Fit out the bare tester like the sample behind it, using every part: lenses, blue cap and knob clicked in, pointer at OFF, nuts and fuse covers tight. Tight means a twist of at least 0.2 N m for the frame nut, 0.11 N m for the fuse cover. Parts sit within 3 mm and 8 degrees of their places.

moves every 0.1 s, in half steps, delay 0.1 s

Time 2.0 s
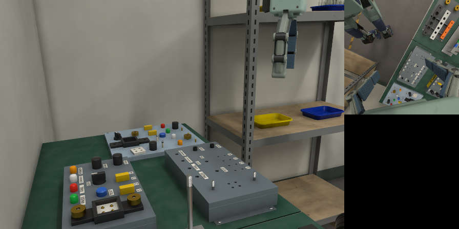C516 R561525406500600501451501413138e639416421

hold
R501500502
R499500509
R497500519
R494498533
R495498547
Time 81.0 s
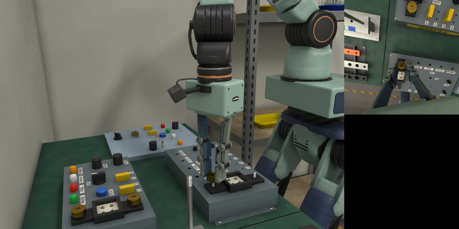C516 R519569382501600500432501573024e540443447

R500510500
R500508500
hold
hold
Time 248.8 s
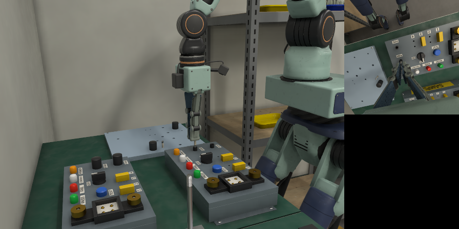C516 R514567432499600500531501405005e564427444

R500506500
R500504500
hold
hold
R500506500
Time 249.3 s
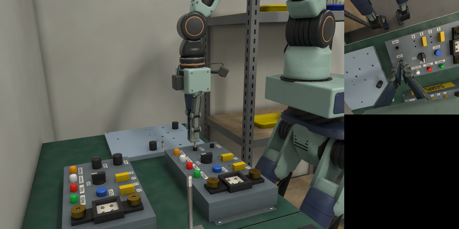C516 R514568432499600500531501405005e564427443

R500510500
R500514500
R500516500
R499516498
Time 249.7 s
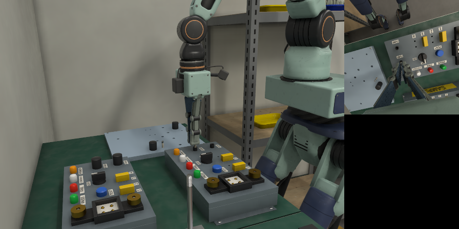C516 R514571432499600501531501405005e562428443

R498512501
R498506501
R500502500
hold
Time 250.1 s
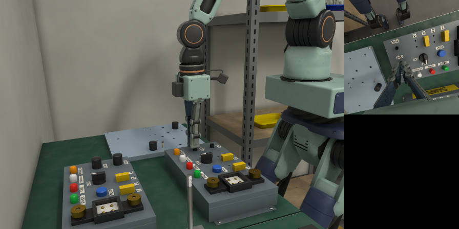C516 R514573432499600500531501405005e560430442

hold
R500502500500500500514
R500502500500500500506
hold
hold
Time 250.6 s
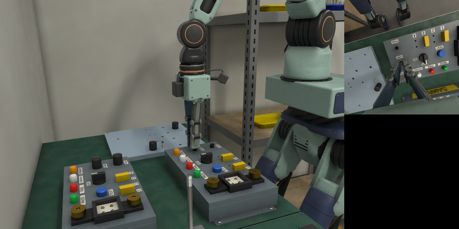C516 R514573432499600501531501405012e561430442

hold
hold
R500492500
R500482500
R499472503
